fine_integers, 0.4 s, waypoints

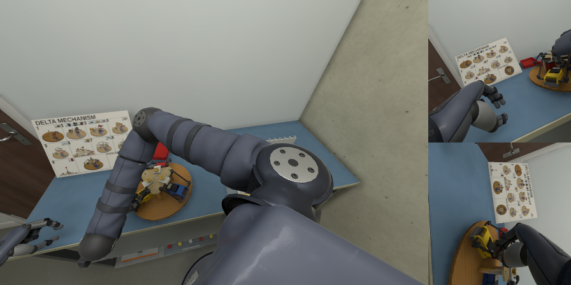R 475 -84 101, 3 -60 -80, 98 -13 14, 0, tips 15 43 124, 24 52 125, 6 51 125, -10 40 62, -21 40 56. L 611 144 101, -1 -47 -88, -68 65 -34, 16, tips 15 -31 124, 24 -62 125, 6 -63 125, -10 -40 66, -21 -39 59. Base. Head -55 46. Camera 96 -66 667, 40 -58 -72, -82 -57 0
47511,-8408,10100,19764,16550,-5180,0,1510,4315,12413,2397,5206,12499,647,5139,12545,-1014,4040,6213,-2107,3967,5613,61135,14447,10092,10533,-26834,6645,1613,1521,-3140,12418,2373,-6241,12516,601,-6267,12550,-992,-4035,6612,-2146,-3906,5926,0,0,0,-9679,7981

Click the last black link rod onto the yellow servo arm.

47423,-8593,8701,19766,16552,-5169,34,1601,5042,12221,2275,4957,12413,549,4752,12360,-1014,4140,6013,-2099,4062,5457,61145,14440,10094,10534,-26837,6641,1674,1511,-3091,12454,2374,-6305,12495,599,-6271,12547,-1009,-4038,6570,-2121,-3916,5922,2,0,-4,-9673,7982
